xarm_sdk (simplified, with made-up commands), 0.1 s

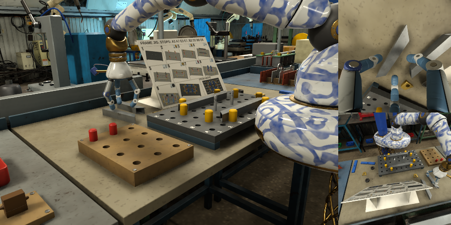R 616 -278 55, 0 0 -100, -62 -79 0, 62, tips 0 -39 147, 34 19 147, -33 20 147. Base. Camera 432 638 298, 2 -96 -29, -100 -1 -2
arm.set_servo_cartesian([616.5, -278.3, 55.2, 179.9, 0.1, -38.2])
arm.set_gripper_position(371)
arm.move_thumb(0.0, -39.3, 146.7)
arm.move_index(33.8, 19.3, 146.5)
arm.move_middle(-33.5, 19.7, 146.6)
base.move(0.0, 0.0, 0.0)

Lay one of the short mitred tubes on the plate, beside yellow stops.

arm.set_servo_cartesian([616.6, -278.3, 50.9, 179.8, 0.0, -38.2])
arm.move_thumb(0.0, -39.6, 146.7)
arm.move_index(34.0, 19.3, 146.5)
arm.move_middle(-34.0, 20.0, 146.2)
